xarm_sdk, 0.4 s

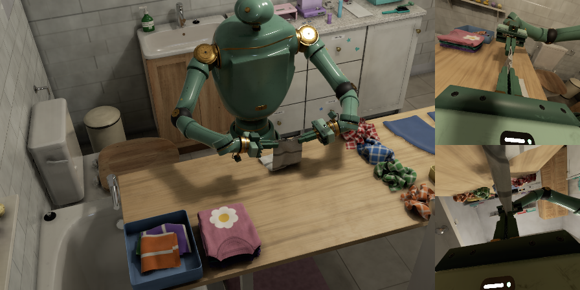R 586 -95 145, 0 97 -25, -100 1 1, 3. L 590 12 142, -1 -99 -15, -100 1 -1, 3. Base. Camera 1886 -603 1243, -77 17 -62, 26 96 -7
right.set_servo_cartesian([586.3, -95.5, 144.6, 178.5, 75.2, -91.8])
right.set_gripper_position(22)
left.set_servo_cartesian([589.7, 11.7, 141.9, -176.9, -81.3, -93.5])
left.set_gripper_position(22)
base.move(0.0, 0.0, 0.0)

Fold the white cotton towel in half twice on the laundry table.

right.set_servo_cartesian([597.7, -95.3, 128.1, 187.1, 75.1, -83.8])
right.set_gripper_position(29)
left.set_servo_cartesian([602.8, 11.9, 124.9, -159.0, -79.6, -110.8])
left.set_gripper_position(30)
base.move(-0.1, 0.0, 0.0)
